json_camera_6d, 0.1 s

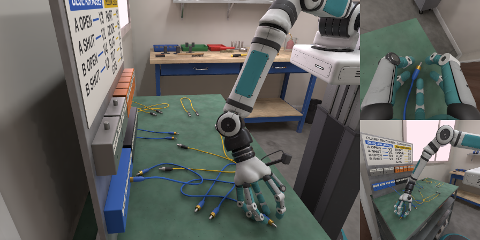R 233 244 611, 36 92 -17, -93 33 -19, 49, tips 0 -32 146, 31 -10 147, 19 26 147, -19 26 146, -31 -10 147. Base. Camera 520, 1 -90 -45
{"arm": {"position": [0.233, 0.244, 0.611], "rotation": [0.122, -0.224, -0.967, -0.926, 0.325, -0.193], "gripper": 0.049, "thumb": [0.000, -0.032, 0.146], "index": [0.031, -0.010, 0.147], "middle": [0.019, 0.026, 0.147], "ring": [-0.019, 0.026, 0.146], "little": [-0.031, -0.010, 0.147]}, "base": [0.000, 0.000, 0.000]}

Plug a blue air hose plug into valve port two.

{"arm": {"position": [0.232, 0.249, 0.612], "rotation": [0.122, -0.226, -0.966, -0.927, 0.322, -0.192], "gripper": 0.033, "thumb": [0.000, -0.023, 0.146], "index": [0.022, -0.007, 0.147], "middle": [0.013, 0.018, 0.147], "ring": [-0.013, 0.019, 0.146], "little": [-0.020, -0.006, 0.147]}, "base": [0.000, 0.000, 0.000]}
